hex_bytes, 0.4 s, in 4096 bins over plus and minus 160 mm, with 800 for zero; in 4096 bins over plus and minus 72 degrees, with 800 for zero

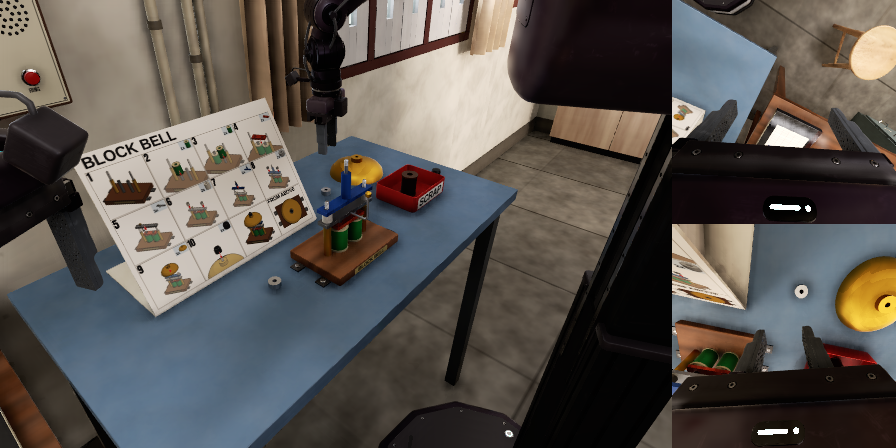R -21 404 940, 1 100 -1, 39 0 92, 43. L -219 224 206, 0 100 0, -29 0 -96, 110. Base. Camera 1382, 0 56 83, 100 0 0

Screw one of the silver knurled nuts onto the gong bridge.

9109A7C1C8018077289CF7FF7FC7FF800800800000800800800
